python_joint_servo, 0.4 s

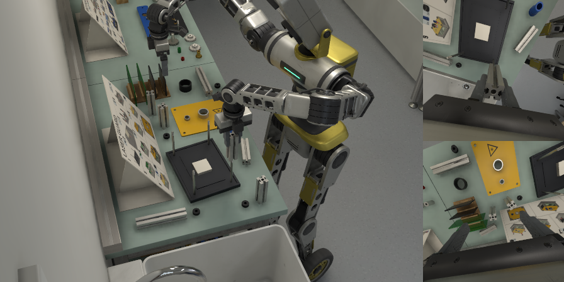R joints -4 117 6 106 -63 83 -140, 360 -420 257, 0 0 -100, 40 92 0, 110. L joints 123 17 -112 102 -61 74 -29, 388 28 224, 0 0 -100, -97 24 0, 30. Torso joints 480. Base. Camera 1186 955 1475, -42 -55 -72, -79 61 0
right.servo_j([-0.078, 2.050, 0.097, 1.848, -1.105, 1.456, -2.437])
right.gripper.move(0.110)
left.servo_j([2.138, 0.300, -1.957, 1.788, -1.066, 1.291, -0.509])
left.gripper.move(0.030)
torso.move(0.480)
base.move(0.000, 0.000, 0.000)

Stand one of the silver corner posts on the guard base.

right.servo_j([-0.079, 2.050, 0.098, 1.847, -1.105, 1.455, -2.437])
left.servo_j([2.054, 0.282, -2.017, 1.819, -1.164, 1.196, -0.463])
left.gripper.move(0.001)
